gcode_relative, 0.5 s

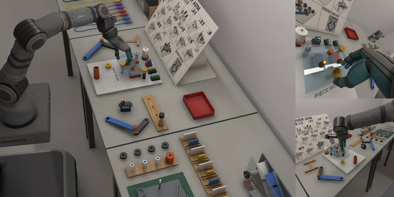R 498 110 82, 0 1 -100, 71 -71 0, 36, tips 13 15 105, 17 63 105, 3 63 105. Camera 353 -1159 1134, 14 69 -71, 99 -16 4

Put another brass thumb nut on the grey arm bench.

G91 G1 X0.2 Y-0.3 Z-9.1 A-0.2 B0.1 C-10.3 S36.0
